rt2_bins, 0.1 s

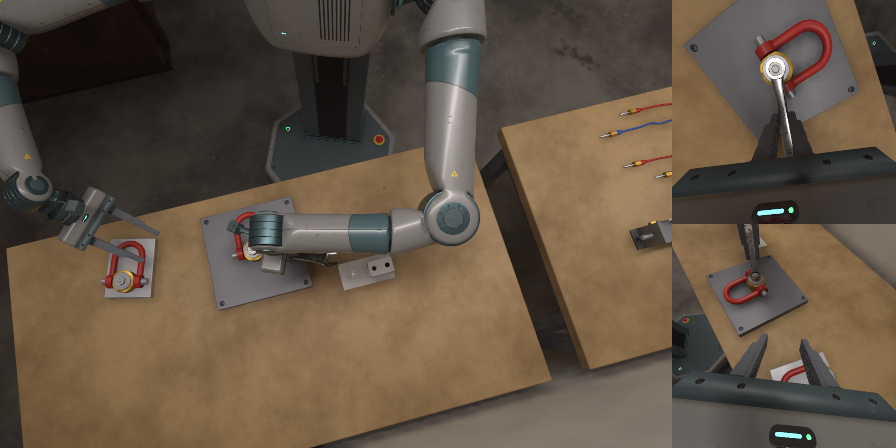R 584 -356 985, 20 61 -76, 95 -31 0, 60. L 553 -30 931, 0 1 -100, -100 1 0, 19. Camera 694 118 1976, -22 -3 -98, -13 99 0

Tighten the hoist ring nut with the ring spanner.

0 128 128 128 128 128 128 135 132 127 128 128 128 116 255
